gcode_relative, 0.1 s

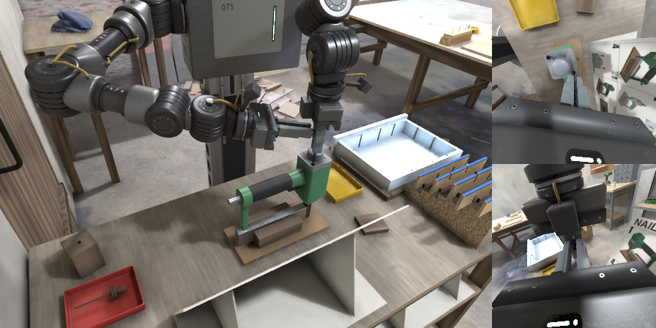R 557 -14 307, 23 96 -17, 97 -23 0, 11. L 565 15 266, 0 1 -100, 96 -26 -1, 4. Base. Camera 1093 -322 687, -75 25 -61, 31 95 1

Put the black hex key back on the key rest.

T1 G91 G1 X1.2 Y-0.8 Z0.3 A0.0 B0.0 C2.2 S24.0
T2 G91 G1 X-0.1 Y-0.1 Z0.0 A0.2 B-0.5 C2.3 S0.0
